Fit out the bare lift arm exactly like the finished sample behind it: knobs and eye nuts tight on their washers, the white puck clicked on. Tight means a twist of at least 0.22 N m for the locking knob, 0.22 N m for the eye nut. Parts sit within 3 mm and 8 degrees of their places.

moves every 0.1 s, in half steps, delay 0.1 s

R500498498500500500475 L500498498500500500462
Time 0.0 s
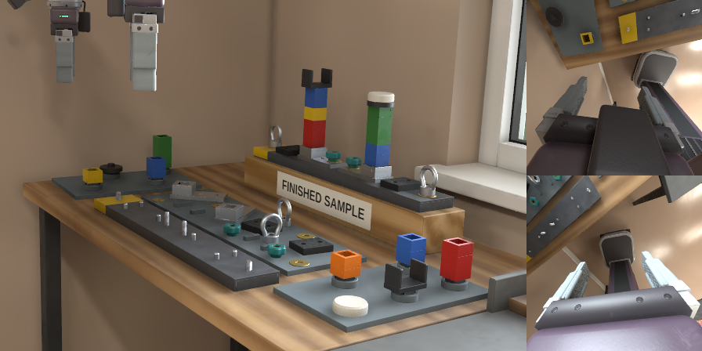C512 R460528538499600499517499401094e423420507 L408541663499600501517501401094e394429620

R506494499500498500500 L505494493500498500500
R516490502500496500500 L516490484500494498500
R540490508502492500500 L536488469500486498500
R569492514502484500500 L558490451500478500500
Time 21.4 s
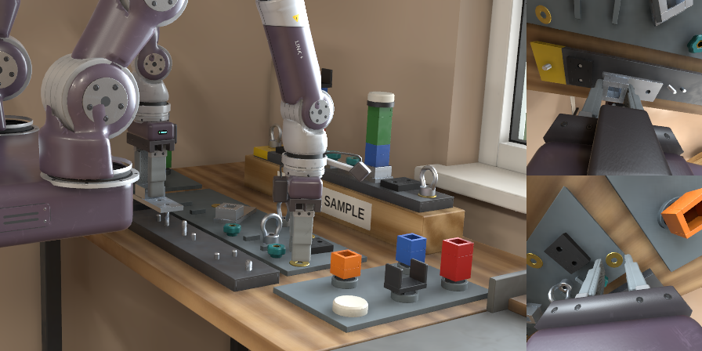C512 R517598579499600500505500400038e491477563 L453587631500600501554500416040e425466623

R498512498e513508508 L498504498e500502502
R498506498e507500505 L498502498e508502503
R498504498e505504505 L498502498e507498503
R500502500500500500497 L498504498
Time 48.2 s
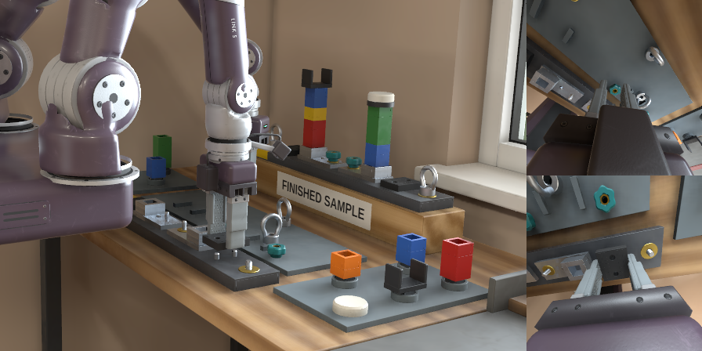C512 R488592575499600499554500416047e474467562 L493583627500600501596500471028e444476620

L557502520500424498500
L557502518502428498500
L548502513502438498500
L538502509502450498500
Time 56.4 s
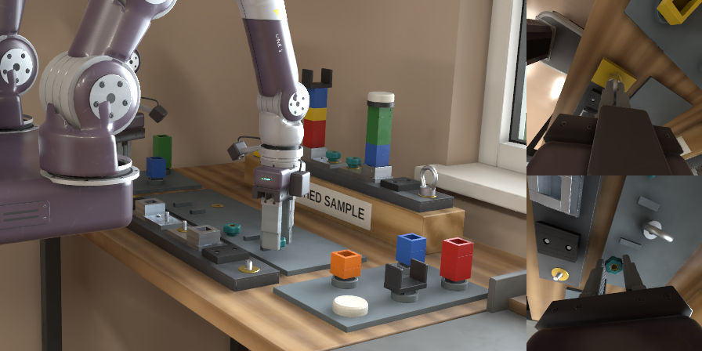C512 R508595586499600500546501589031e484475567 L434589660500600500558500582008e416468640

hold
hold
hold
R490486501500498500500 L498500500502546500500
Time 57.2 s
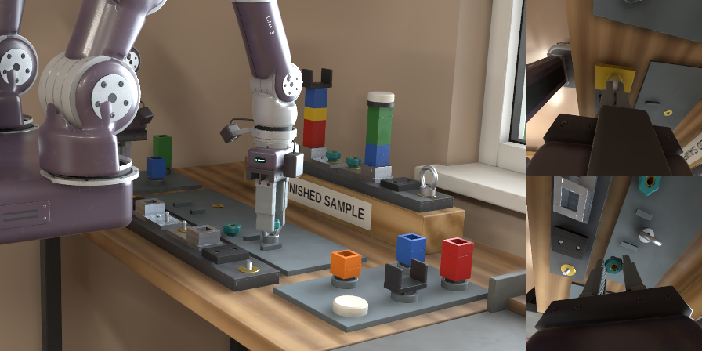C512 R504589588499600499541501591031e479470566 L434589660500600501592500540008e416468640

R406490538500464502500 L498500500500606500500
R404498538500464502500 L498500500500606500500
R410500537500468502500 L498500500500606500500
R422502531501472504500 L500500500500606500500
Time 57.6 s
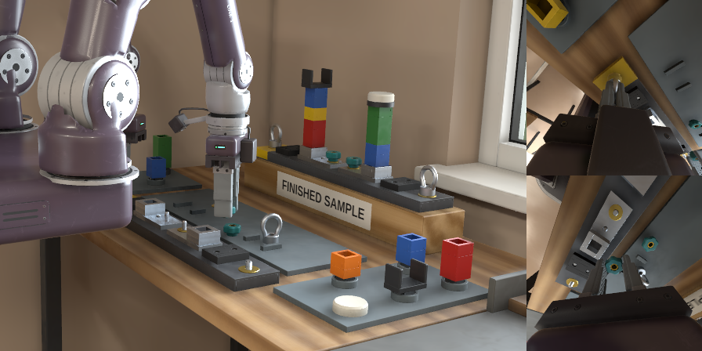C512 R485586597501600499516501599031e467467570 L434589660500600501592500460008e416468640

R437504525503476504500 L500500500502606500500
R458506516502484502500 L500500500502606500500
R475506510500490502500 L500500500502598500500
R486504504 L500500500500560500500
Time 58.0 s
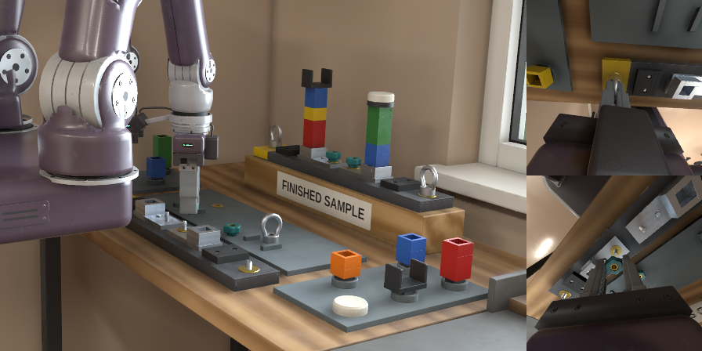C512 R471587602500600499499501600031e459467574 L434589660500600500534500406008e416468640

R496500501 L500500500500520500500
hold
hold
R500504500 L500500500502546500500
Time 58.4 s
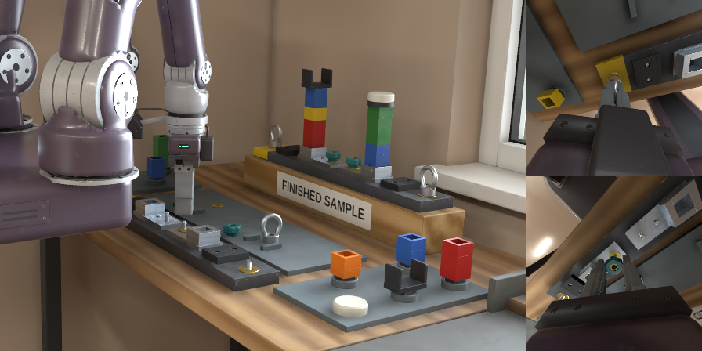C512 R469588603499600499497501600031e459468575 L434589660500600500508500400008e416468640

R500508500502502498500 L500500500502590500500
R500508498 L500500500500604500500
R500508498 L500500500500606500500
R500506498 L500500500502604500500
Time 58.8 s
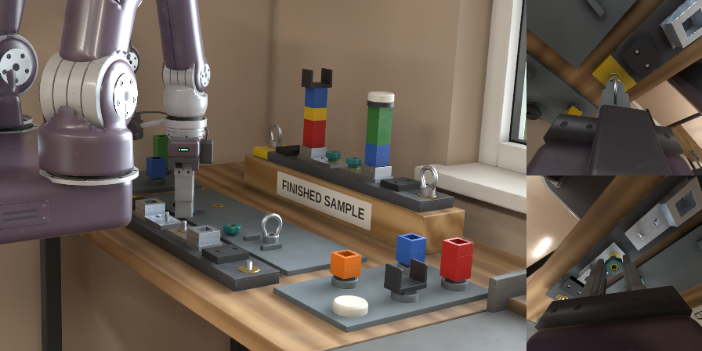C512 R470589603500600499498501600031e459468576 L434590660500600500455500411008e416468640

R500504498 L500500500502604500500
R498506498 L500500500500606500500
R500508498 L500500500502606500500
R500510500 L500500498502606500500
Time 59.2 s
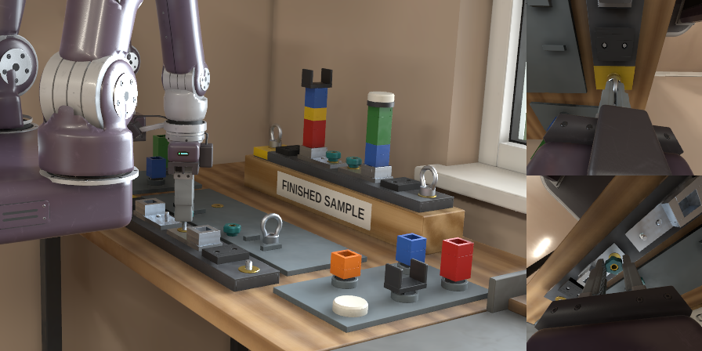C512 R469591603500600499498501600031e459469577 L434590660500600500404500471008e416468640

R498514498 L500500498500598500500
R500508498 L500500498500560500500
R498504498 L498500498502522500500
R498502498
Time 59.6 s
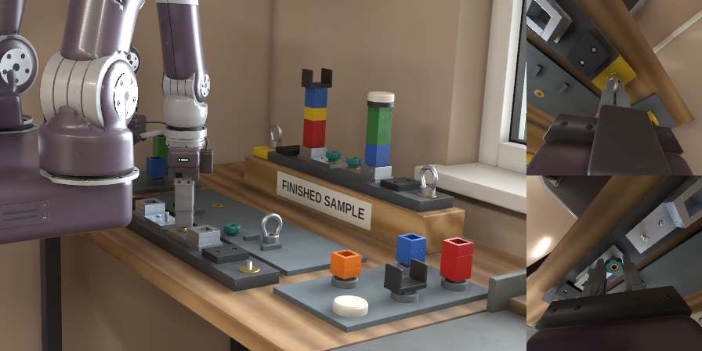C512 R470593603500600499498501600031e460471578 L434590660500600500407500536008e416468640

hold
hold
R498502498500546502500 L500502498500498500540
R498502498500592502500 L500502498500498500540
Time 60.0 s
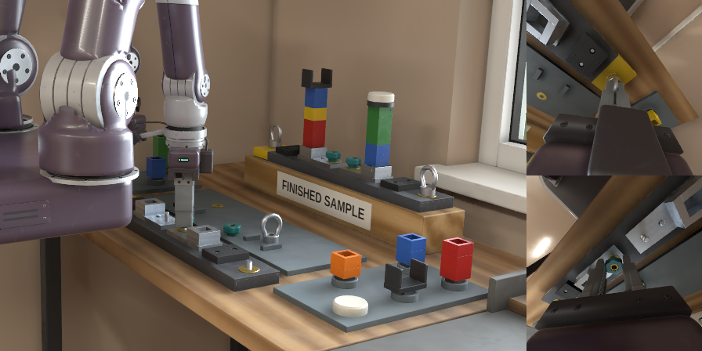C512 R470593603500600499497501600031e460471578 L434590660500600501408500538008e416468640

R498502498500606500500 L500500500500498500540
R498502498500608500500 L498498500500492500500
R498502498502608502500 L498498498502452500500
R498502498502608500500 L500498498502410500500
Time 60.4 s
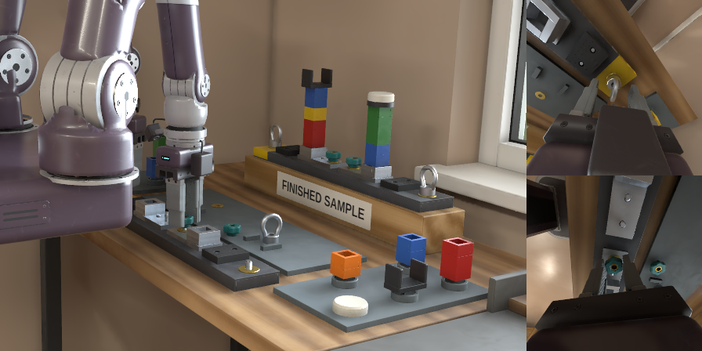C512 R470593603500600499566501575031e460471578 L434590660500600500406500535055e416468641

R498502498500608500500 L500498498500394500500
R498502498500608502500 L498498498500390500500
R498502498500608502500 L498498498500390500500
R498502498500608500500 L500498498500388500500
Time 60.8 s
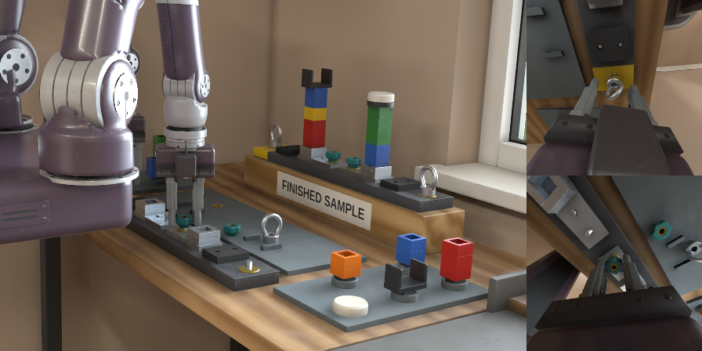C512 R470593603500600499600500502031e460471578 L434590660500600501408500461055e416468641

R498502498500608500500 L500498500500388500500
R498502498502610502500 L500500500500388500500
R498502498502610502500 L500500498500388500500
R498502498500608502500 L500498498500390500500
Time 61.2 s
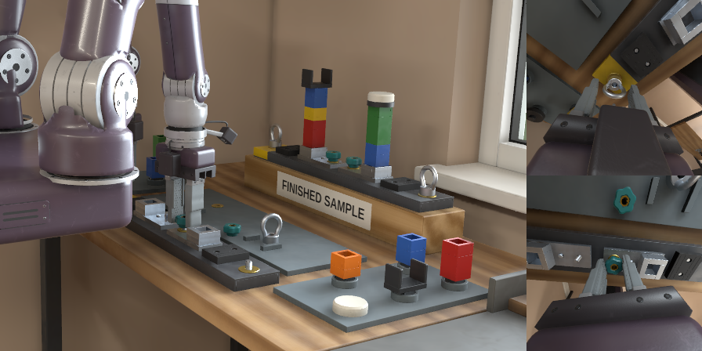C512 R470593603500600499569499428031e460471578 L434590660500600501470501405055e416468641

R498502498500608502500 L500498498500390500500
R498502498500608500500 L500498498500388500500
R498502498500608500500 L500498498500390500500
R498502498502608500500 L500498498500390500500
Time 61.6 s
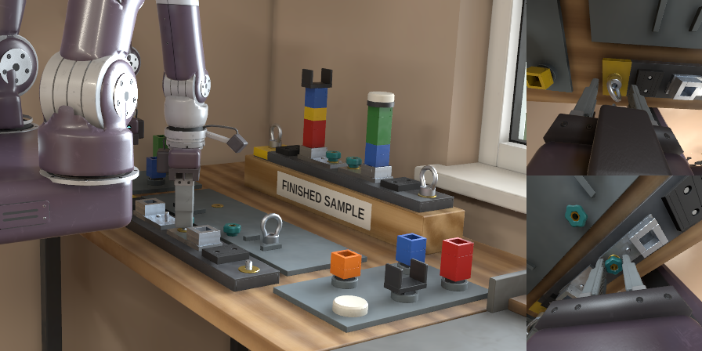C512 R470593603500600499494499400031e460471578 L434590660500600500553501415055e416468641

R498502498502610500500 L500498498502388500500
R498502498500610500500 L500498498502388500500
R498502498500608500500 L500498498500390498500
R498502498502600500500 L500498500500388498500
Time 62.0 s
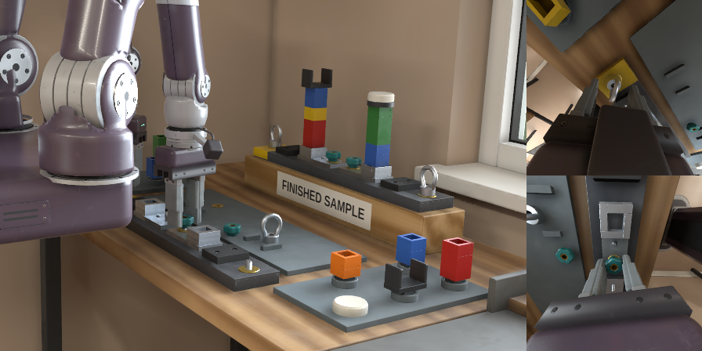C512 R470593603500600499422499437031e460471578 L434590660500600501599501484055e416468640

R498500498502562500500 L498498500500388500500
R498500498500524500515 L498498498500390500500
R498500498500504500511 L500500498500390500500
R500500498 L500500498500388500500
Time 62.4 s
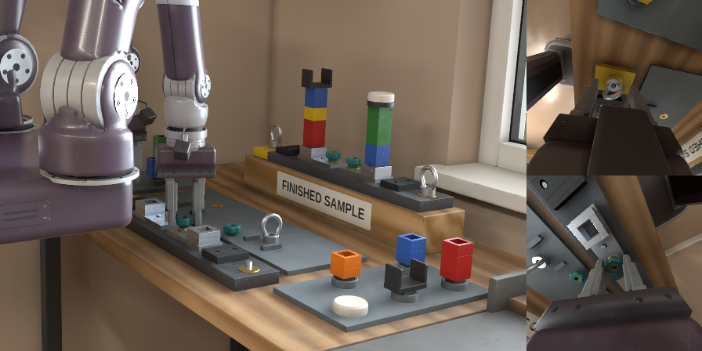C512 R470593603500600499402500480045e460472578 L434590660500600501577500564055e416468641

L500498498502388500500
R500498498500492500500 L500498498502390500500
R500498498500452500500 L500498498500388498500
R500500498500410500500 L500498498500396498460
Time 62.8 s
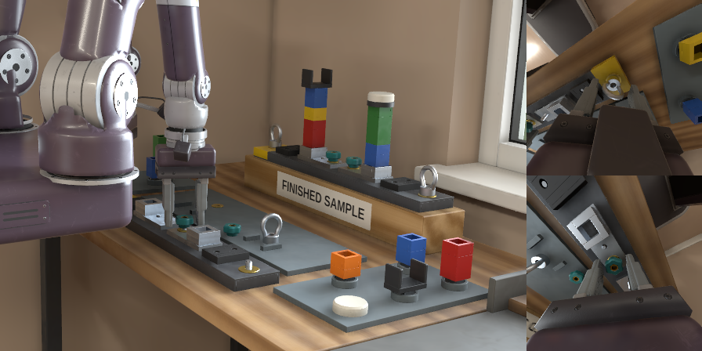C512 R470594603500600499403500478042e460472578 L434590660500600501501499600055e416468641

R500500498500392500500 L498498498500438500460
R498498498500388500500 L500498498500480502460
R498498498500386500500 L502498502502498500479
R500500498500386500500
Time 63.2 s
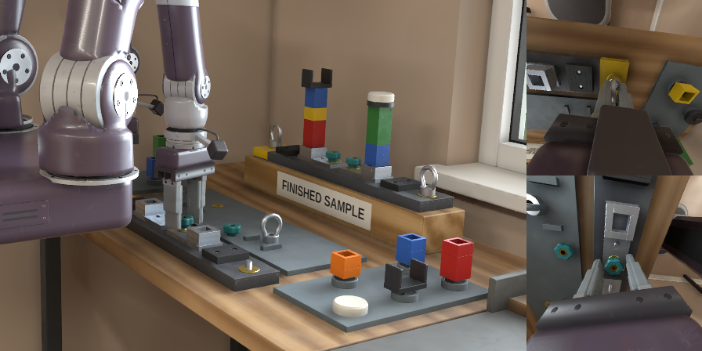C512 R470594603500600499446499416042e460472578 L434590660500600500453500588015e416468641

R500500498500386500500
R500498498500388500500
R500498500500388500500 L500500500502502500500
R500498500500388500500 L500500500502510500500
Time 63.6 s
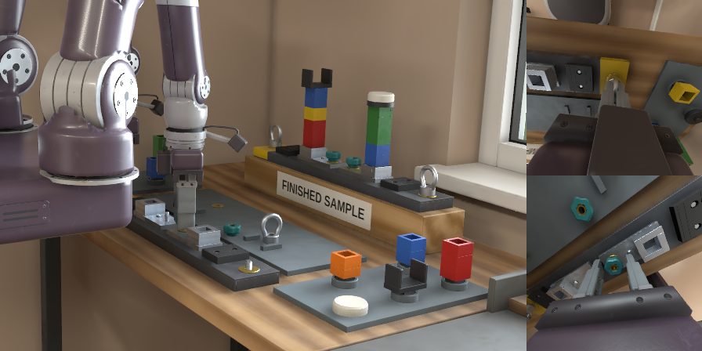C512 R470594603500600499530499405042e460472578 L434590660500600500454500589008e416468641

R498500498500388500500 L500500500500548500500
R498500498500388500500 L500500500500588500500
R500498498500388498500 L500500500500608500500
R500498498500386498500 L500500500500612500500
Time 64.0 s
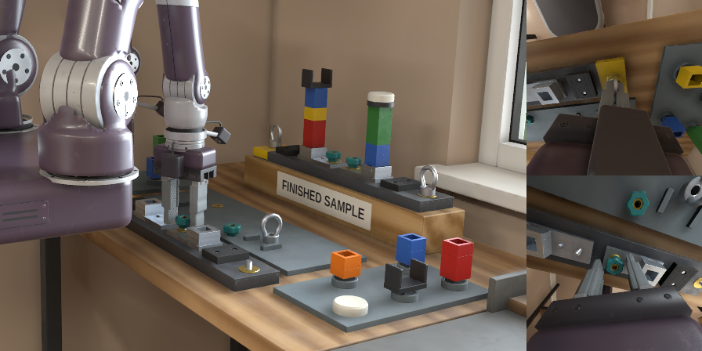C512 R469594603500600500592500461042e460472578 L434590660500600501487499599008e416468641

R500500498500386500500 L500500500500612500500
R500500500500388500500e503498508 L500500500500614500500e500500500
R500498500500388498500 L500500500500614500500
R500498500500386498500 L498500500500614500500
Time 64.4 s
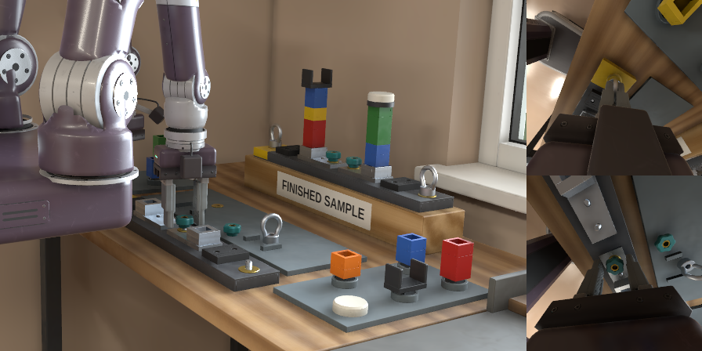C512 R469594603500600500589501545042e460471579 L434590660500600501566500575008e416468641

R500500498500388500500 L498500500500612500500
R500500498500388500500 L500500500500612500500
R500498500500386498500 L500500500500612500500
R500498500500388498500 L500500500500612500500
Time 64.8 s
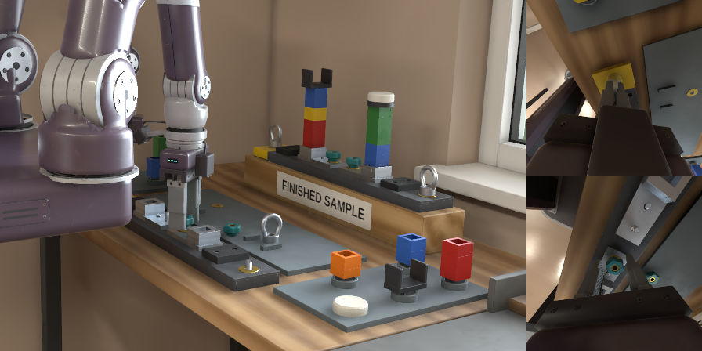C512 R469594603500600499522501597042e460471579 L434590660500600501600500498008e416468641

R500500500500388500500 L500500500500612500500
R500500498500394500493 L500500500500612500500
R500498498500436500500 L500500500500612500500
R500498498500480500465 L498500500500614500500
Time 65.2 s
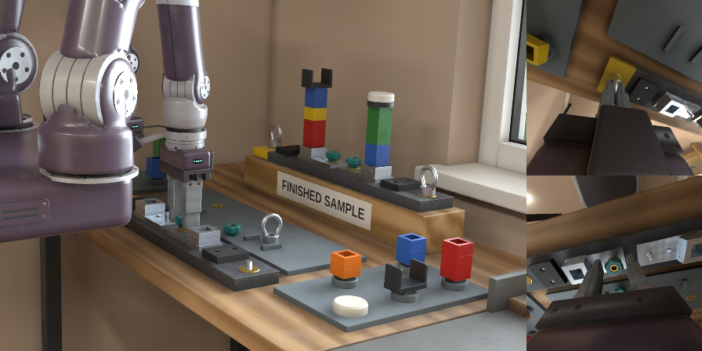C512 R469594603500600499442501581035e460471579 L434590660500600500564500423008e416468641

L500500500502614500500
L500500500502612500500
L500500500500612500500
R500500500500510500500 L498500500500612500500
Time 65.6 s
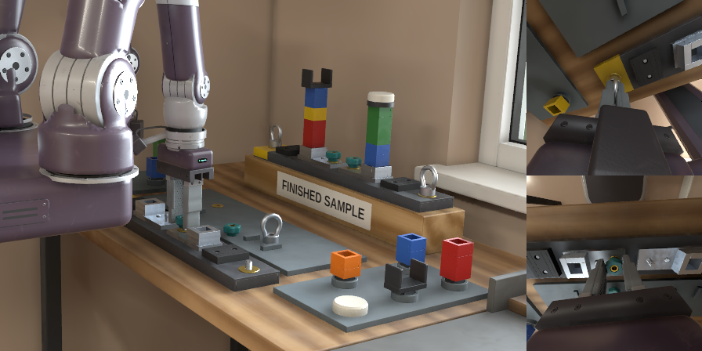C512 R469594603500600499434501575031e460471579 L434590660500600500484500401008e416468641

R500500500500548500500 L498500500502612500500
R500500500500590500500 L498500500502612500500
R500500500500610500500 L498500500500612500500
R500500500502612500500 L498500500502612500500
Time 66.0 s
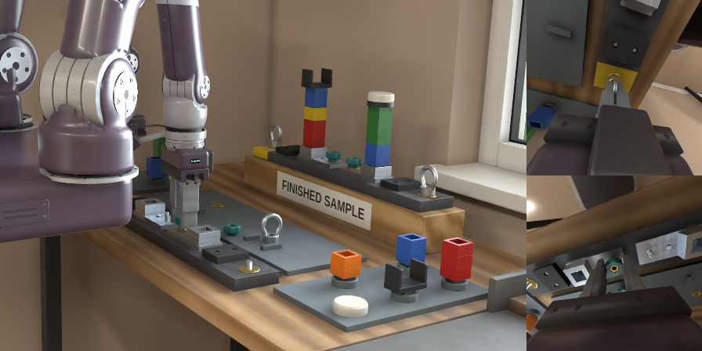C512 R469594603500600499466501594031e460471579 L434590660500600500414501448008e416468641

R502500498502612500500 L498500500502612500500
R502500498500604500500 L498500500502604500500
R502498498500566500500 L498500500502566500500
R500498498500522500500
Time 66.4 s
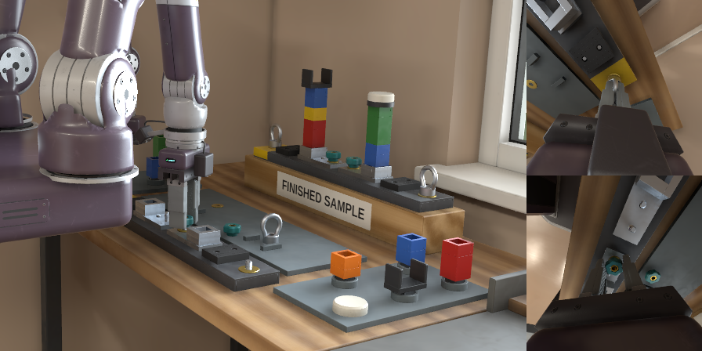C512 R469594603500600499547501588031e460471579 L434590660500600500404500528008e416468641

hold
hold
R499498496500548500500
R499500496500596500500 L498500500500500500540
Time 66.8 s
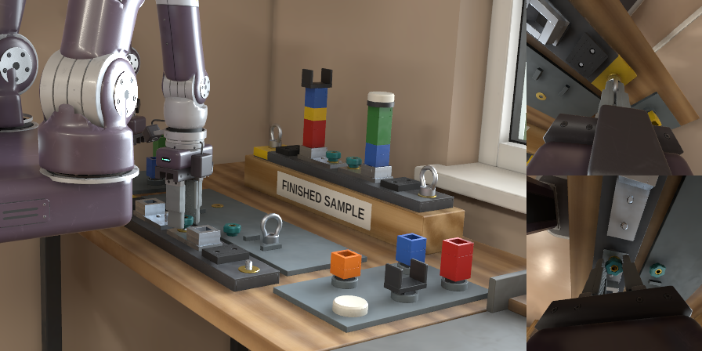C512 R469594603500600499556501583031e460471579 L434590660500600500407500538008e416468641

R499500496500612500500 L498500500500500500540
R499500496500612500500 L498498498502500500528
R499500496500612500500 L499498496
R499500496500614500500 L499498496500490500500
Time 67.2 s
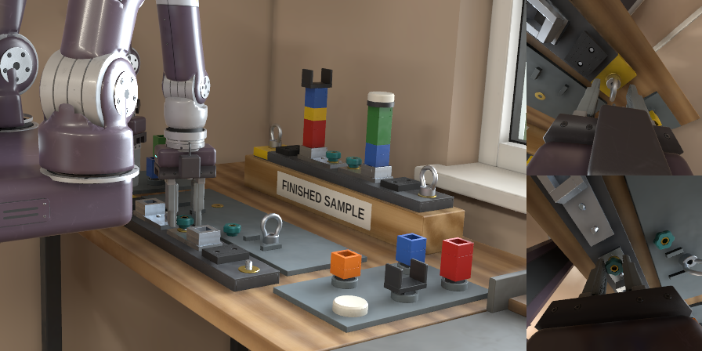C512 R470594603500600499598500518031e460471579 L434590661500600501407500538056e416468641

R497500496500614500500 L499498496500452500500
R497500496500614500500 L500498498500410500500
R497500496500612500500 L498498498500392500500
R497498496500612500500 L498498498500390500500
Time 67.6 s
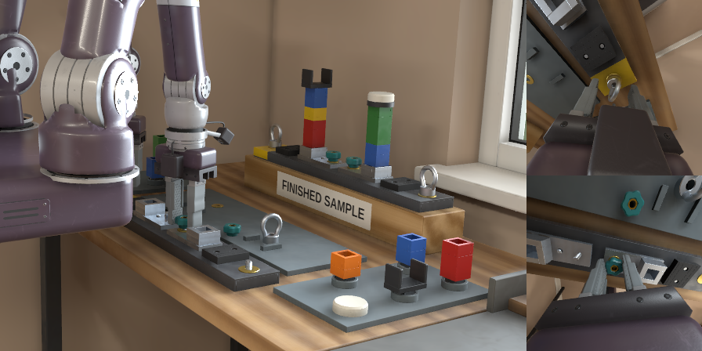C512 R470594603500600499577499436031e460472579 L434590660500600501400500503056e416468641

R497498496502614500500 L500498498500388500500
R495500497502614500500 L500498498500388500500
R496500499500614502500 L498498498500388500500
R496500499500612502500 L498498498500390500500
